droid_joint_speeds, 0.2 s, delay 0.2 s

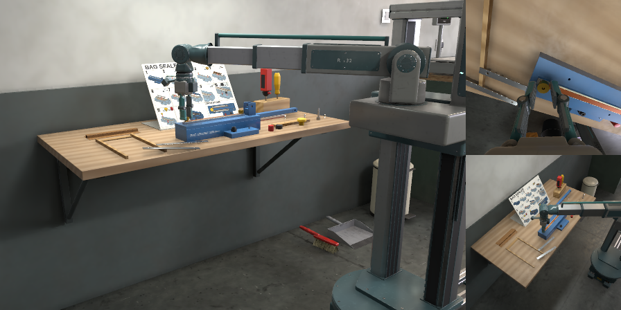R joints 52 92 149 149 0 -92 -168, 515 -599 913, 0 0 -100, -90 -43 0, 26. Torso joints 630. Base. Camera 1324 870 1227, -55 -79 -27, -82 57 -1

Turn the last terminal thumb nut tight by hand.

[0.00, 0.00, 0.000, 0.000, 0.00, 0.00, 0.00, 0.89, 0.000, 0.000, 0.000, 0.00]
